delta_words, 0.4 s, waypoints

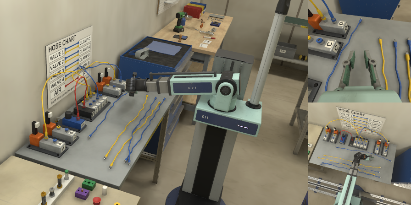R -28 946 1932, 4 58 82, 100 -1 -5, 26. Base. Camera 1020, 6 46 88, 99 -12 0

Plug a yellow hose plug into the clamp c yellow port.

R right 85 down 25 away 70 cw 2 B500500500
